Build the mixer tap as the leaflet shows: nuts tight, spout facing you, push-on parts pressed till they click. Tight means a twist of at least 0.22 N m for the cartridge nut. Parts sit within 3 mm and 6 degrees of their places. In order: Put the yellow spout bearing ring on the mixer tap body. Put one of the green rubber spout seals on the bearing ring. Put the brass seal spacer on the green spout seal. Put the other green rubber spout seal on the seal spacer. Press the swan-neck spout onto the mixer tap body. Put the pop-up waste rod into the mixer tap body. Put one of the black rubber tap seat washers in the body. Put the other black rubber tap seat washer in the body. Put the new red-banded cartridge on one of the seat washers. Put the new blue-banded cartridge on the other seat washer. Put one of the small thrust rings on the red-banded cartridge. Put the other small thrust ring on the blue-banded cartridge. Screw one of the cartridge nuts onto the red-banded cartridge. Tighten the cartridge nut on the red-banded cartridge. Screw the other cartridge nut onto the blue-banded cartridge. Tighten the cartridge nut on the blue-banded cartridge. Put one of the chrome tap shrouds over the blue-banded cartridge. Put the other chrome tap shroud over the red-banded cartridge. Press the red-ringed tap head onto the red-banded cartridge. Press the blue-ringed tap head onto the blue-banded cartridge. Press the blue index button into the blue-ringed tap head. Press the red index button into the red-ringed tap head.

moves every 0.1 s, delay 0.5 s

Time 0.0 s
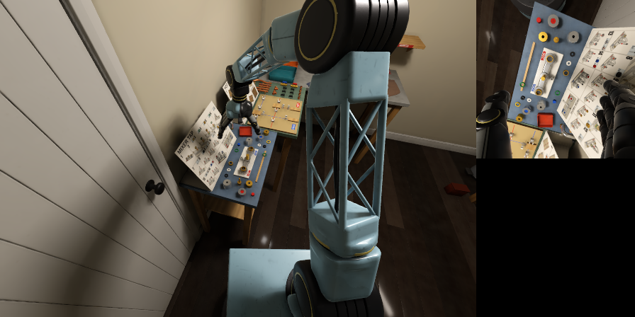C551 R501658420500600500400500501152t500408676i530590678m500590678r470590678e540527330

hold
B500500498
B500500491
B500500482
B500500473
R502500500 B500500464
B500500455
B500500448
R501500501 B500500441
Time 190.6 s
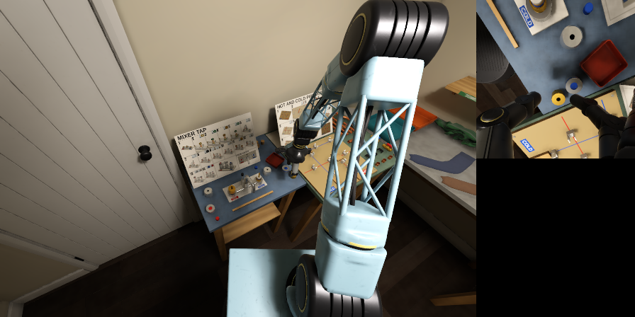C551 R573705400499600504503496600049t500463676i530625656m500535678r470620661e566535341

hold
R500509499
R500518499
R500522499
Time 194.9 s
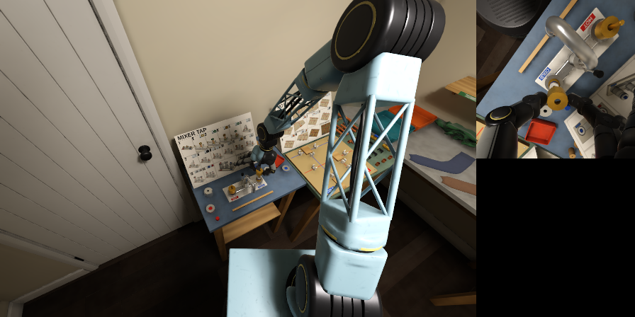C551 R527700390494600502409494541032t500474677i530625656m500529681r470615665e558532338

R503502500500500501500
R502505500
R501506500
R499507500
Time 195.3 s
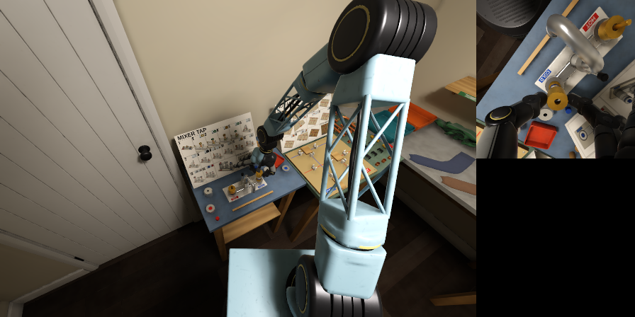C551 R528702390494600502409494542032t500474677i530625656m500529681r470615665e558532338

R500507500
hold
R500501500
hold
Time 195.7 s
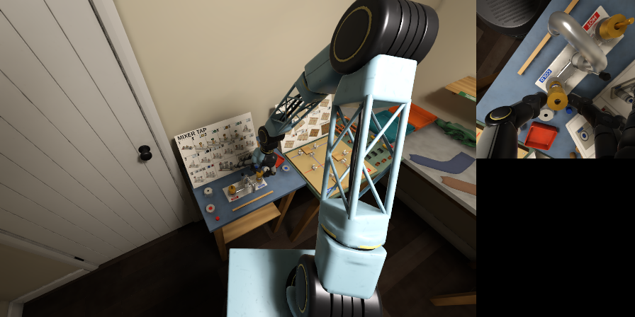C551 R528703390493600502409493542032t500474677i530625656m500529681r470615665e559533340

hold
R500506500
R500512500
R500513500
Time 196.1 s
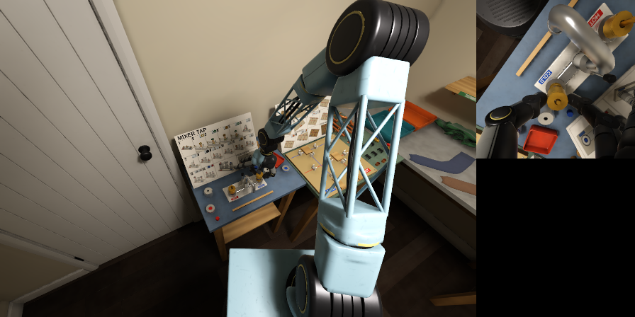C551 R528706390493600502409493542032t500474677i530625656m500529681r470615665e559535341

R501509500
R500505499
hold
hold
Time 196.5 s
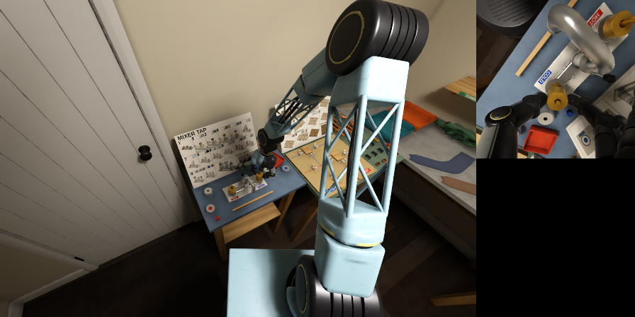C551 R528708390493600502409493542032t500474677i530625656m500529681r470615665e558536343

R500501500500505500500
R500501500500511500500
R499501500500518500500
R499500499500526500500
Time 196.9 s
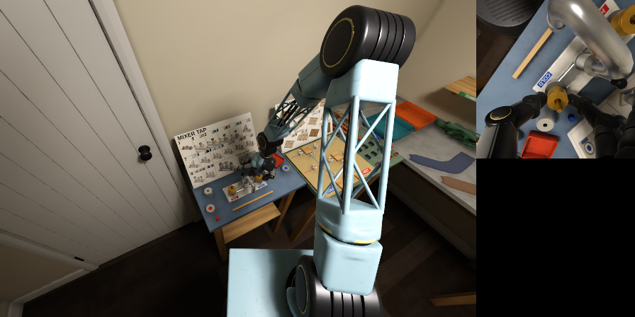C551 R528711390493600502409493542031t500474676i530625656m500529680r470615665e558538344

R498500499500536500500
R498501499499545499500
R498501500497551498500
R498500501495555498500
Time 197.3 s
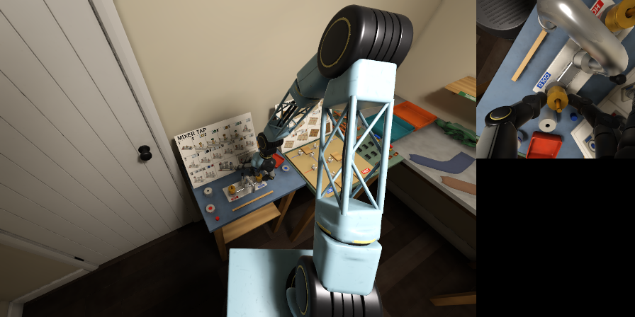C551 R528711390494600504419493558031t500474676i530625656m500529680r470615665e555537344

R498500503492556499500
R498501504489556500500t500495499r500501499
R499501504488556503500t500494498
R501501503489556505500t500495497
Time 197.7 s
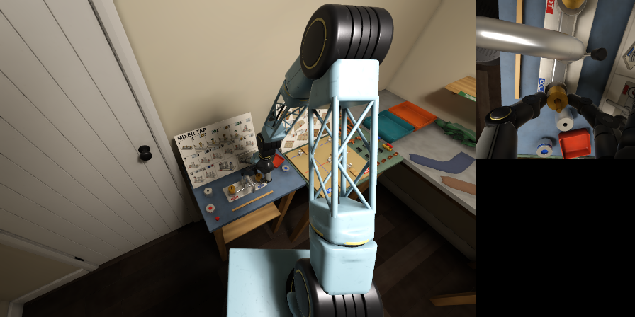C551 R528711390497600504462495592031t500474676i530625656m500529680r470615665e543536342

R503501500492556506500t500498498
R502501499495556505500t500502499
R500500497498556501500t500507501
R499500496500555498500
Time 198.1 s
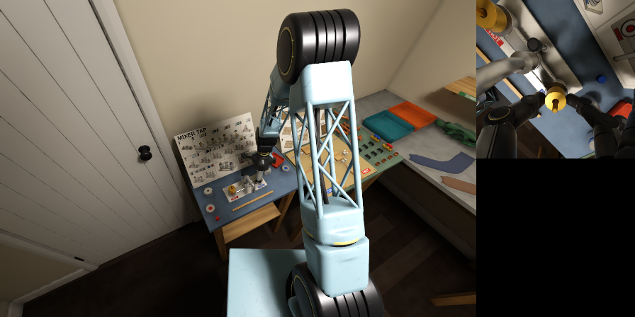C551 R527711391494599491550511586034t500468676i530625656m500525679r470613667e534539344

R498500496501549495500
R498501497500542494500
R498501497499537493500r500501499
R498501497498537493500
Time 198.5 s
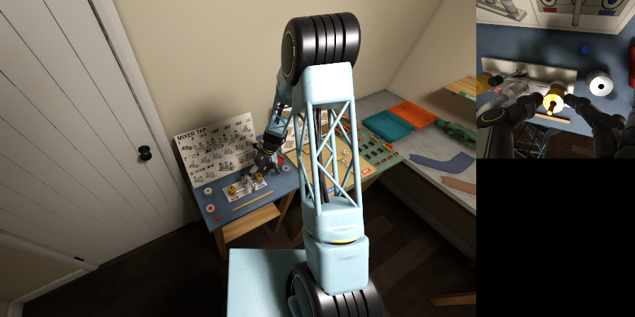C551 R528711392484598494593518532034t500468675i530625656m500525679r470612667e536539344

R497500498497537494500
R497500498497538495500
R498500499497541496500
R498500499497545497500m500492498
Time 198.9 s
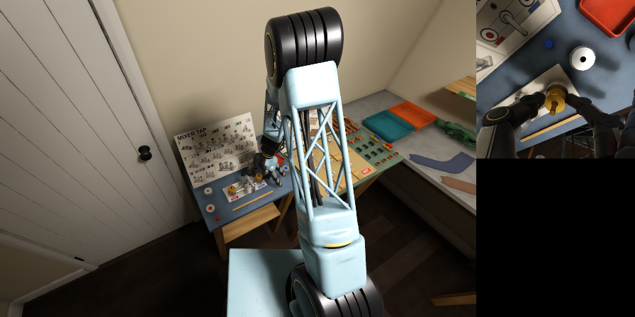C551 R528711391490599503595510470033t500471676i530625656m500527680r470611668e523538340

R499501500498543498500
R500500500499536499500
R500500500500523500500
hold
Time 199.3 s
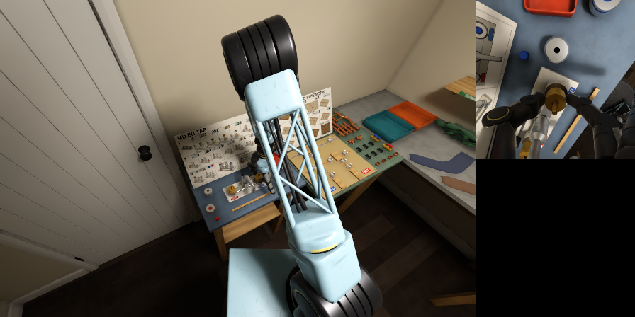C551 R528711391498600501564502423032t500471676i530625656m500527680r470608670e505542336

hold
R500500500500502500500m500494498r500501499
R500501500500503500500t500501500m500497500r500501500
Rt500499500m500501500r500501499
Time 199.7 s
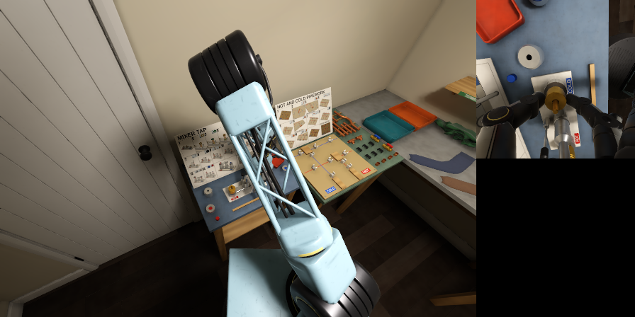C551 R527711390500600500516500401032t500471676i530625656m500526680r470608670e495546334

R500501499500498500500
R500500499500487500500t500499500r500500501
R500500500500475500500t500499500m500501500r500501500
R501500500501463500500t500498500m500502500r500499501
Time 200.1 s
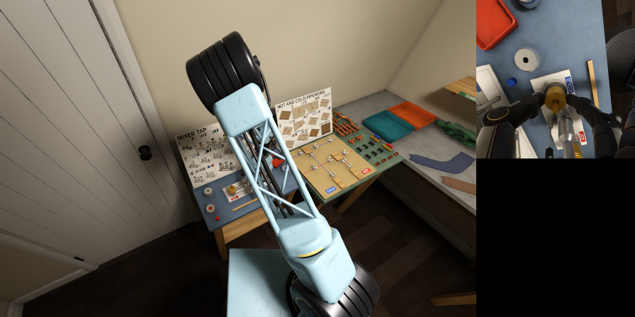C551 R527711390500600500514500401033t500471676i530625656m500527680r470606671e494547334

R501500500501455501500t500494500m500506499r500504497
R502499500502455502500t500491499m500509498r500510493
R502499500503458504500t500494500m500506499r500507495
R501500499504461505500t500498500m500502499r500512490
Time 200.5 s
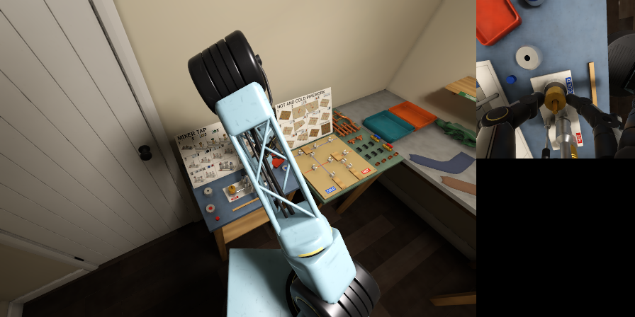C551 R527711390500600500531500405035t500469676i530625656m500528680r470608671e497545335

R502500500503462506500t500501500
R502500500502463507500r500509492
R501499501501464507500
R501499502500459507500
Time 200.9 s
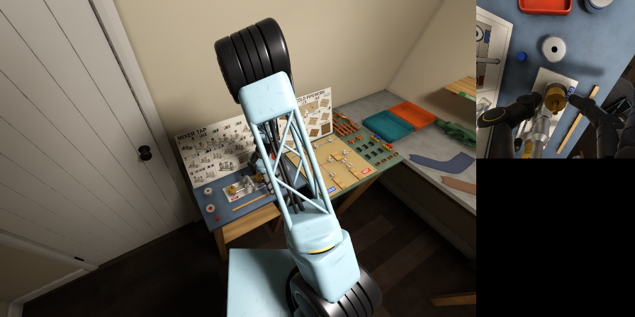C551 R528711390496600502585505448050t500462676i530625656m500536679r470614666e511540338

R500499502499451506500r500506494
R500500502499445504500r500503497
R499500502500444500500
R498500501503444497500r500506495
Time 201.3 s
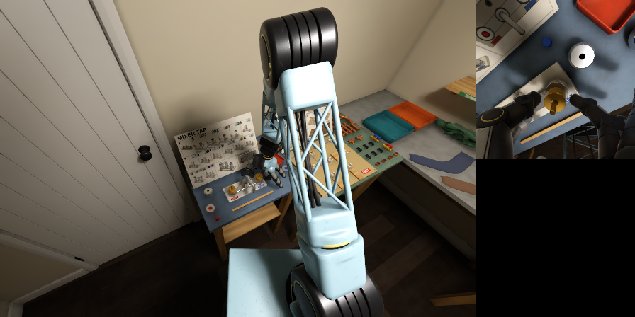C551 R528711390487599501599513493049t500463676i530625656m500535678r470618663e529538342

R497500499506444495500
R499500498508444496500r500507493
R498499498509444497500r500503497
R499499499508444499500r500502498
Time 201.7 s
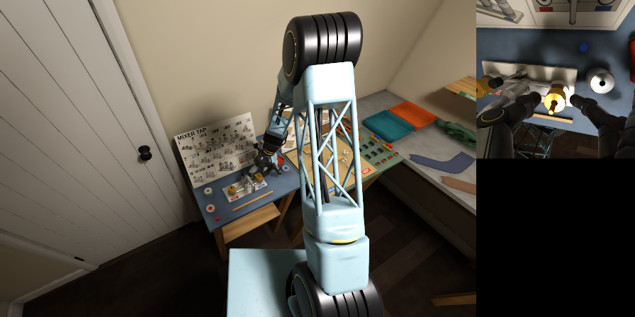C551 R528711391486599490576517563048t500463676i530625656m500535678r470618663e537540346

R499499499506444501500
R500500500503444501500r500504496
R501500500501445500500
R500500500500452500500
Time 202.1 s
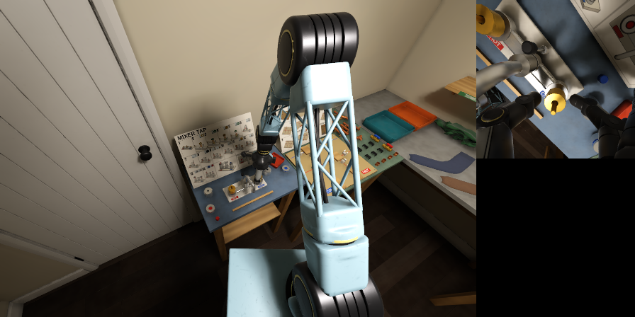C551 R527711391499600495506505600048t500463676i530625656m500535678r470622659e536538344

R500500500500462500500r500503497
R501500500500477500500r500503497
R500500499500491500500
hold
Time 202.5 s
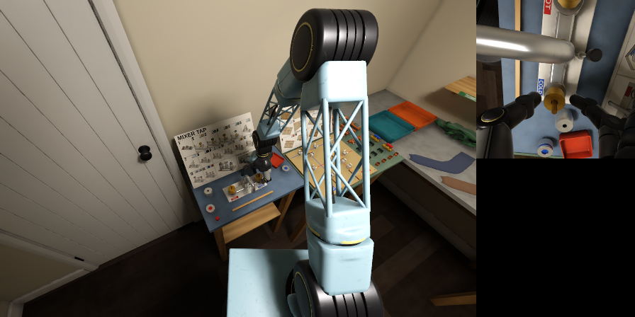C551 R527711391500600500431500572048t500463676i530625656m500535678r470622659e544537344

R501500500r500503497
hold
hold
Rt500508500m500494501r500505495
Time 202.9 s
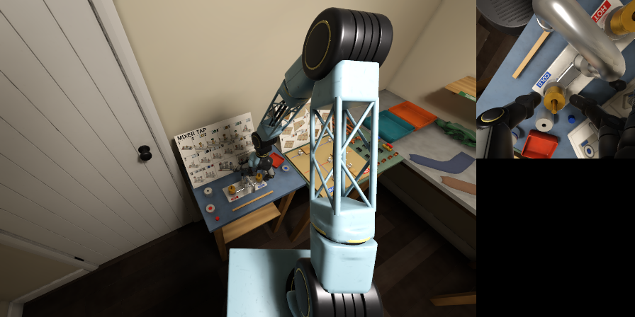C551 R527711391500600500409500541048t500463676i530625656m500535678r470621660e549538345

Rm500493501
Rm500493501
Rm500491500
Rt500503500m500491499
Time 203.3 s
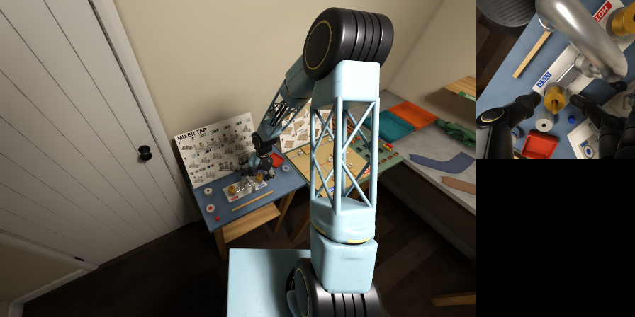C551 R527711391500600500409500542048t500463676i530625656m500535678r470620661e549538345

Rt500505499m500490498
Rt500506499m500489497
R500500500t500507499
Rt500508498
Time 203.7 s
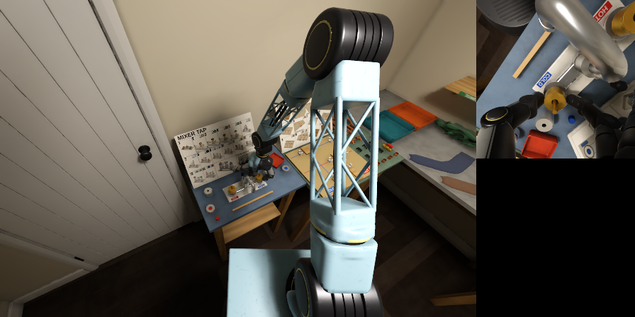C551 R527711391500600500409500542034t500470676i530625656m500527679r470620661e549538345

Rt500509498
Rt500510497
hold
R500500500500502500500
R500500500500512500500
R500500500500525500500
R500500500500540500500
R500500500500551500500
R500500500499556500500
R500501501497556499500
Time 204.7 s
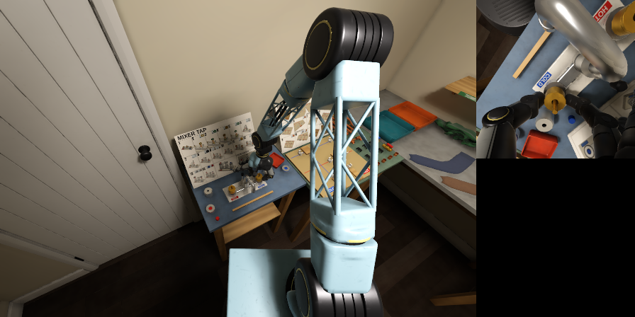C551 R527711391500600500410500544031t500471676i530625656m500525679r470620661e548538345

R500501501494555499500
R500500501491555500500
R501501501490556503500
R502501500491556505500
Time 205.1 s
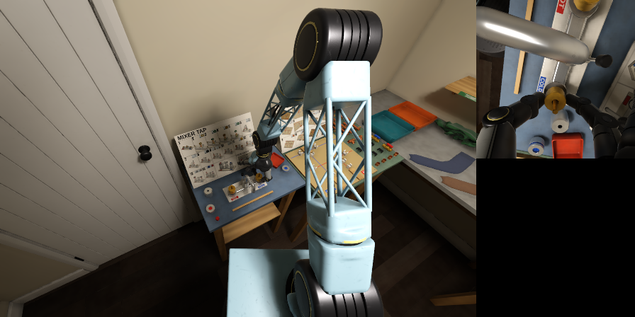C551 R527711391500600500452500588031t500471676i530625656m500525679r470620661e540537343

R502501500494556505500
R502500499496555504500
R501500498499555501500t500501499r500501499
R500500498500554498500t500502499
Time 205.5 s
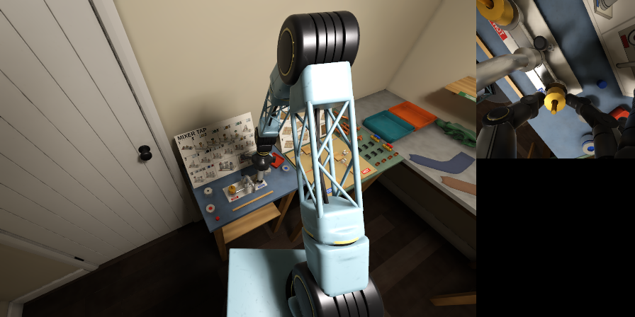C551 R528711391495599491541511591031t500471676i530625656m500525679r470620661e535540345

R499500498500548495500t500504498
R498500498499542494500t500507498
R498500499499538494500t500509497
R498500499498536494500t500510497
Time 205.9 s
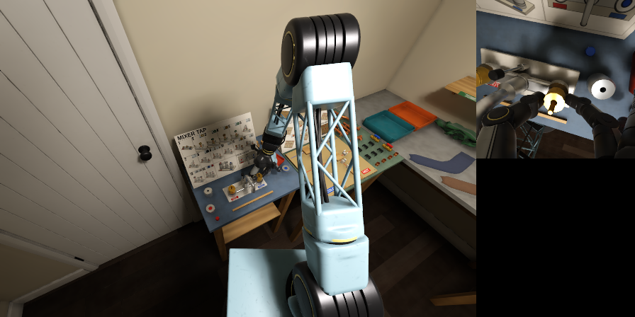C551 R528712391484598493589518542032t500470676i530625656m500526679r470620661e537539345

R498500500497536494500
R498500500497537494500
R499500500497542496500
R500500500497546497500
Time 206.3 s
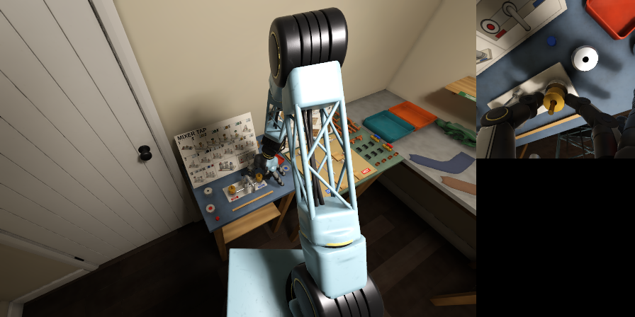C551 R528712390490599503595510469032t500470676i530625656m500525679r470618663e524538340

R500500500498543498500
R500500499499536499500t500500501r500501499
R500500499500523500500t500499502
hold
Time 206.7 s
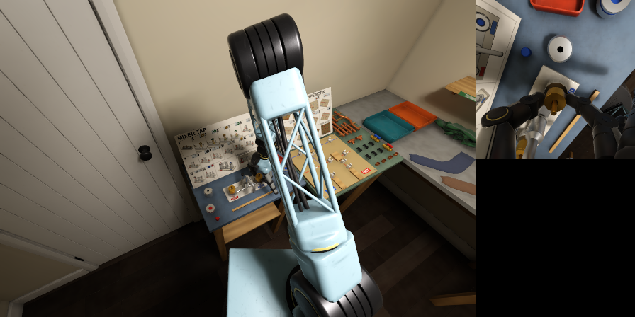C551 R528711390498600502570503429031t500471675i530625656m500526680r470618663e505542336

Rt500502501
Rt500505500
Rt500506499m500491497
R500499501500501500500t500502499m500496499r500502499
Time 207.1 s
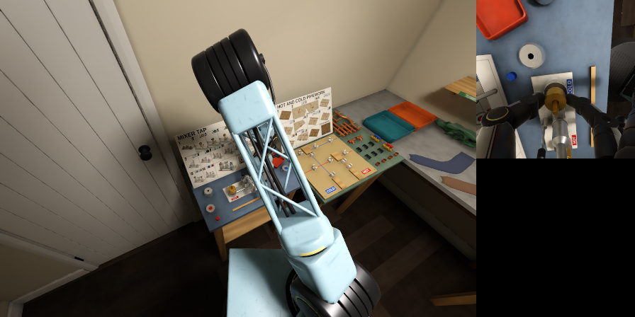C551 R528711390500600500520500402032t500470676i530625656m500525680r470616664e495546334

R500499500500503500500t500499500m500499500r500501500
Rt500498500m500500499
Rt500498500m500500499r500499501
R499500500500491500500t500498500m500501500
R499500500500479500500t500497500m500502500
